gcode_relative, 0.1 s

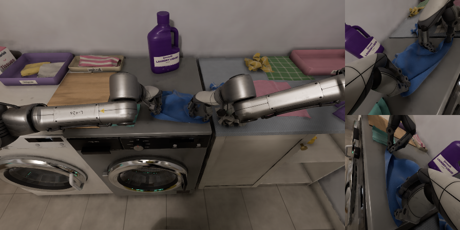R 592 -110 17, 2 2 -100, 64 77 3, 36, tips 14 25 134, 25 78 136, 7 76 136, -11 77 132. L 594 70 46, 2 -2 -100, -90 44 -3, 0, tips 18 -47 135, 27 -53 135, 7 -51 136, -11 -52 132. Base. Head 0 49. Camera 133 1 552, 66 0 -75, 0 -100 0

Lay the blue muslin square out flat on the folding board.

T1 G91 G1 X0.1 Y-0.6 Z1.2 A2.0 B-1.6 C-0.5 S36.6
T1 M100 (index) 0.0 -1.7 0.0
